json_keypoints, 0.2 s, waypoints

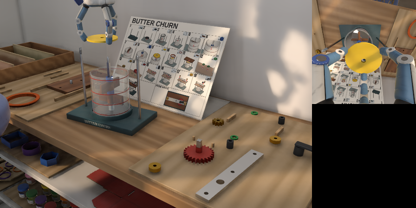R 459 -179 259, 0 0 -100, 34 94 0, 86, tips 0 -52 147, 43 25 146, -44 26 147. Base. Camera -220 -955 475, 70 59 -39, 64 -77 -1
{"arm": {"points": [459.1, -178.8, 379.2, 441.4, -228.2, 259.0, 477.4, -128.8, 259.4], "thumb": [0.0, -51.5, 146.7], "index": [43.2, 24.8, 146.4], "middle": [-44.2, 25.8, 146.5]}, "base": [0.0, 0.0, 0.000]}

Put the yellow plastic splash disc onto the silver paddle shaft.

{"arm": {"points": [455.3, -195.6, 368.6, 439.9, -238.6, 248.7, 470.9, -153.3, 248.5], "thumb": [0.0, -44.6, 146.4], "index": [34.6, 20.3, 145.8], "middle": [-34.7, 20.5, 145.6]}, "base": [0.0, 0.2, 0.000]}
